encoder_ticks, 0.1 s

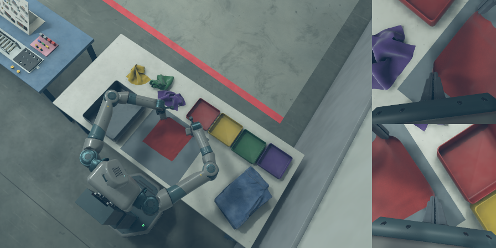R joints 85 28 -97 83 86 -72 7, 703 -129 836, 8 10 -99, 75 -66 -1, 2. L joints 90 28 -107 88 88 -65 18, 686 128 836, 10 -9 -99, -67 -74 0, 2. Torso joints 686. Base. Camera 52 -410 2976, 30 16 -94, 59 -81 5
3010,2364,939,2989,3021,1232,2128,2,3075,2366,829,3046,3052,1304,2255,2,686,0,0,2048

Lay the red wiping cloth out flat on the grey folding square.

3008,2357,939,2974,3019,1235,2120,2,3072,2363,830,3034,3051,1306,2248,4,686,0,0,2048
